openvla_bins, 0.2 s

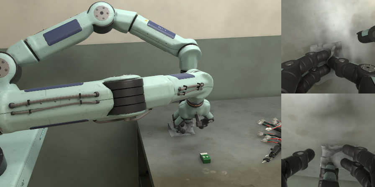R 201 128 1293, 7 57 82, -100 9 1, 53, tips 0 -38 177, 15 37 178, -15 37 178. L 192 101 1363, 3 94 34, 1 34 -94, 0, tips 0 10 175, 15 -7 177, -15 -6 177. Camera 606, -3 -95 -32

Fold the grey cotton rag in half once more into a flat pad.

128 128 128 128 128 128 88 128 128 128 128 128 128 128 128 128 128 133 129 111 128 128 0 128 128 128 128 128 128 128 128 128
